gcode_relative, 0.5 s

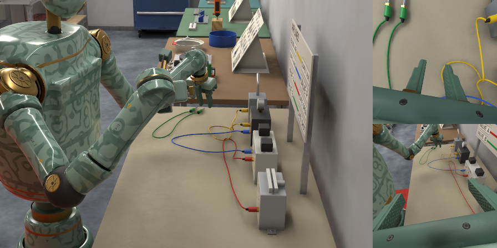R 429 -128 390, -14 91 -40, 97 21 13, 110. L 344 652 94, 11 35 -93, 95 -30 0, 31. Base. Camera 819 -1400 851, -24 90 -37, 97 26 0

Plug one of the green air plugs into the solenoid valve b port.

T2 G91 G1 X-49.4 Y92.1 Z-27.4 A0.0 B-0.1 C5.1 S30.5
